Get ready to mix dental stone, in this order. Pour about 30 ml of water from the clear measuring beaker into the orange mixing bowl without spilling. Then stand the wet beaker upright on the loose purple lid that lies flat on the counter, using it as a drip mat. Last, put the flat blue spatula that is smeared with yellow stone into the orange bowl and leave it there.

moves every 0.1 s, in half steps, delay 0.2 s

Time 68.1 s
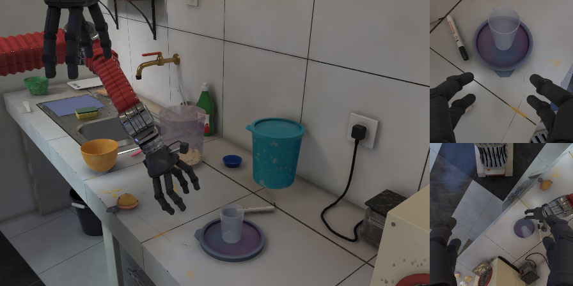C525 R443538413503600500510500599126t518426647i518574647m482574647r482426647e404515353 L480634460548587487468503405082t518549647i518451647m482451647r482549647e406550528

L491498534508528515500
L491498534508528515500
L489498533509528514500
L489500533510528512500
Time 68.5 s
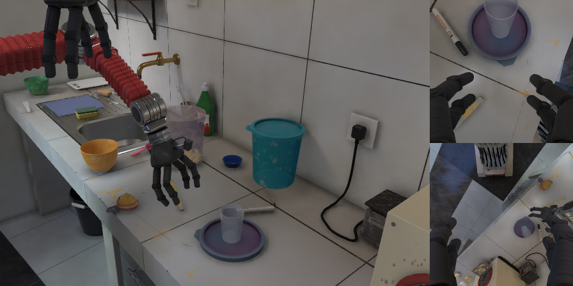C525 R443537413503600500510500599126t518426647i518574647m482574647r482426647e404515354 L478634467534592482451501413082t518549647i518451647m482451647r482549647e403551531

L491502534511528510500
L494502533511528510500
L493504535512528511500
L494504533513530509500
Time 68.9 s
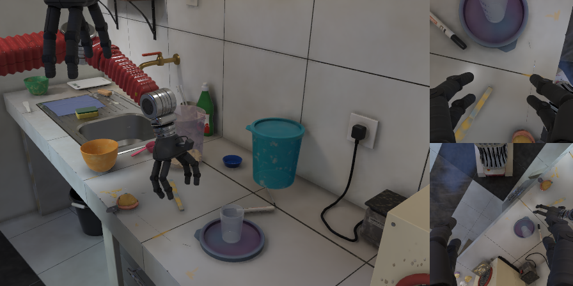C525 R443537413503600500510500599126t518426647i518574647m482574647r482426647e404515354 L476635474522596482435501424082t518549647i518451647m482451647r482549647e402551532

L493504530512528507500
L495504531512528507500
L495508531514526507500
L498508529512524507500
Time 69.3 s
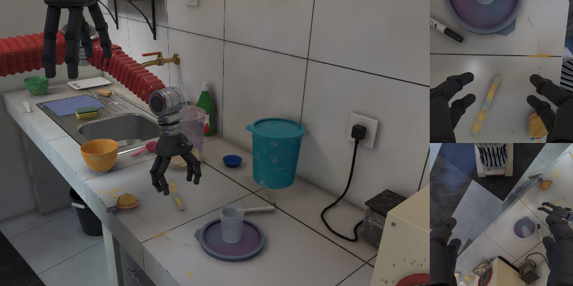C525 R443537413503600500510500599126t518426647i518574647m482574647r482426647e404515354 L474636481513598487420502439082t518549647i518451647m482451647r482549647e403552531

L498508529512522504500
L497504528512520504500
L494504524510518503500
L497502519507516504500e506496494
